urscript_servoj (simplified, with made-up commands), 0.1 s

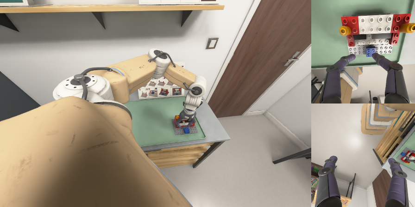R joints 149 27 -103 114 -83 54 85, 283 -201 456, 0 0 -100, 0 100 0, 126, tips 0 -74 146, 0 74 147. L joints 85 33 -109 87 -67 -4 -62, 406 277 76, 0 0 -100, 89 -45 1, 42, tips 0 32 148, 0 -27 146. Torso joints 603. Base. Head 58 46. Camera 60 69 653, 37 59 -72, 84 -54 0
right: servoj([2.6046, 0.4716, -1.7912, 1.9951, -1.4512, 0.9350, 1.4766])
right: rq_move(0)
right: set_thumb([0.000, -0.074, 0.146])
right: set_index([0.000, 0.074, 0.147])
left: servoj([1.4784, 0.5728, -1.9073, 1.5199, -1.1705, -0.0668, -1.0857])
left: rq_move(170)
left: set_thumb([0.000, 0.032, 0.148])
left: set_index([0.000, -0.027, 0.146])
set_torso([0.603])
set_base([0.000, 0.000, 0.0000])
set_head([1.0062, 0.7999])

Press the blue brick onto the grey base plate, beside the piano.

right: servoj([2.6037, 0.4713, -1.7921, 1.9938, -1.4507, 0.9345, 1.4752])
left: servoj([1.4802, 0.5652, -1.9070, 1.5112, -1.1767, -0.0586, -1.0865])
left: rq_move(175)
left: set_thumb([0.000, 0.029, 0.147])
left: set_index([0.000, -0.026, 0.146])
